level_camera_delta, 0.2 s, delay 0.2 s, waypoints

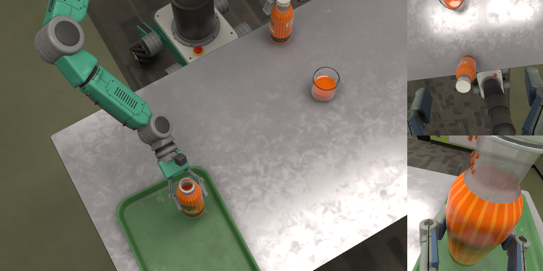R -134 1578 485, 43 42 -80, -88 0 -48, 64. L 138 1404 997, 0 100 0, -83 0 -55, 116. Camera 2465, -6 92 39, 100 6 0

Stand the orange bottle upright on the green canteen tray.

R475517480500505500491 L501500501500500500500
